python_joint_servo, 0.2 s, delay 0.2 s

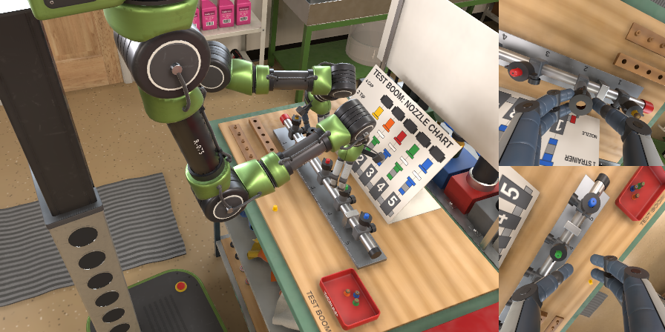R joints 2 8 103 17 -85 148, 534 -220 1046, -13 -8 -99, -83 -53 15, 24, tips 0 -21 145, 12 21 147, -12 20 146. L joints -28 37 54 -35 -113 -61, 600 10 1022, 0 1 -100, -14 99 1, 23, tips 0 21 145, 12 -19 146, -12 -19 146. Torso joints 816. Base. Camera -94 -806 1904, 36 61 -70, 88 -48 3
right.servo_j([0.040, 0.135, 1.803, 0.301, -1.480, 2.581])
right.gripper.move(0.024)
right.move_thumb(0.000, -0.021, 0.145)
right.move_index(0.012, 0.021, 0.147)
right.move_middle(-0.012, 0.020, 0.146)
left.servo_j([-0.492, 0.639, 0.947, -0.607, -1.971, -1.070])
left.gripper.move(0.023)
left.move_thumb(0.000, 0.021, 0.145)
left.move_index(0.012, -0.019, 0.146)
left.move_middle(-0.012, -0.019, 0.146)
torso.move(0.816)
base.move(0.000, 0.000, 0.000)

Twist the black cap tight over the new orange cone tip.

right.move_middle(-0.012, 0.020, 0.147)
left.servo_j([-0.485, 0.658, 0.864, -0.569, -1.944, -0.989])
left.gripper.move(0.008)
left.move_thumb(0.000, 0.004, 0.139)
left.move_index(0.012, -0.005, 0.141)
left.move_middle(-0.012, -0.006, 0.140)
